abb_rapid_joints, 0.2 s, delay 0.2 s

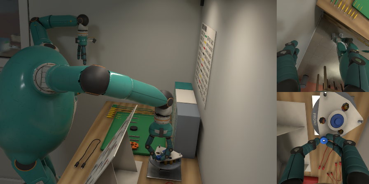R joints 94 100 -99 104 -78 68 -138, 404 -469 100, 0 0 -100, 93 -37 0, 14, tips 0 -15 146, 12 16 147, -12 16 147. L joints 89 123 -51 132 -56 97 -53, 253 376 299, 0 0 -100, 0 -100 0, 126, tips 0 75 145, 12 -74 147, -12 -74 147. Torso joints 468. Base. Camera -59 -1386 691, 35 88 -31, 94 -34 7
T_ROB_R: MoveAbsJ [94.5,99.8,-98.8,103.7,-78.5,68.3,-137.8], vmax, fine, tool0;
T_ROB_R: g_MoveTo 14.0;
T_ROB_R: Set_thumb [0.0,-15.2,145.6];
T_ROB_R: Set_index [11.5,15.8,146.8];
T_ROB_R: Set_middle [-11.5,15.8,146.6];
T_ROB_L: MoveAbsJ [88.6,122.5,-51.4,132.2,-55.6,96.6,-52.6], vmax, fine, tool0;
T_ROB_L: g_MoveTo 126.1;
T_ROB_L: Set_thumb [0.0,75.1,145.4];
T_ROB_L: Set_index [11.5,-74.0,146.6];
T_ROB_L: Set_middle [-11.5,-74.0,146.6];
Set_torso [468.2];
Set_base [0.0,0.0,0.0];

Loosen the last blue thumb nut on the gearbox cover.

T_ROB_R: MoveAbsJ [95.4,99.1,-100.1,103.4,-78.4,68.1,-85.8], vmax, fine, tool0;
T_ROB_R: g_MoveTo 22.2;
T_ROB_R: Set_thumb [0.0,-20.2,145.6];
T_ROB_R: Set_index [11.5,20.3,146.8];
T_ROB_R: Set_middle [-11.5,19.3,146.5];
T_ROB_L: MoveAbsJ [88.4,122.3,-51.6,132.2,-55.8,96.5,-52.5], vmax, fine, tool0;
Set_torso [469.1];
Set_base [-0.2,0.1,0.0];
